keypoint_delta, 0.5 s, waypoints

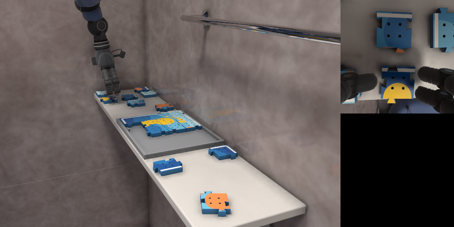R -236 368 1314, 15 99 -1, 32 -6 -95, 53, tips 0 -39 162, 15 37 164, -15 36 163. Base. Camera 403, 0 33 94, 100 0 0

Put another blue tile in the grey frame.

R500521496501499508504500499t500500500i500500500m500500500 B500500500
